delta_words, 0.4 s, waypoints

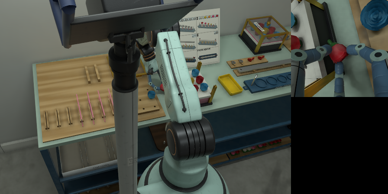R 155 981 935, 46 79 -40, -66 61 44, 32, tips 0 -24 146, 20 11 145, -21 12 145. Base. Camera 1030, 5 75 66, 100 -7 0

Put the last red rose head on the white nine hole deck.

R left 38 up 28 away 15 tipaway 19 cw 18 tipleft 10 close 15t500506498i494495497m507495497 B500500500
